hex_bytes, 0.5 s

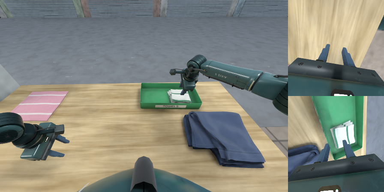R 221 419 522, -1 94 35, 1 -35 94, 43. L -324 460 201, 14 97 17, 1 18 -98, 40. Base. Head 0 42. Camera 1382, 0 67 74, 100 0 0

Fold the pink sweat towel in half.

8008008008008008009C7800800800800800800A317EFA7A804800800
